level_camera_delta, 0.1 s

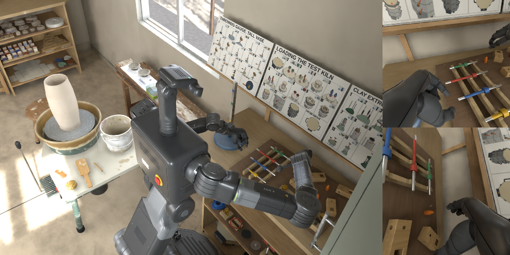R 546 1206 1055, 53 85 6, 0 -8 100, 96, tips 15 -12 123, 21 106 124, 4 106 125, -13 107 122, -28 104 102. L 265 1213 1195, 37 84 -39, -75 3 -66, 13, tips 15 -26 124, 16 -66 125, 6 -43 74, -10 -40 66, -21 -39 59. Base. Camera 1315, 0 67 74, 100 0 0

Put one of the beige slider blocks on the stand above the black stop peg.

R505501495500500500500t500500500 L553503484507500507503t500502500i499498501m500499501r500499501l500500500 B500500500
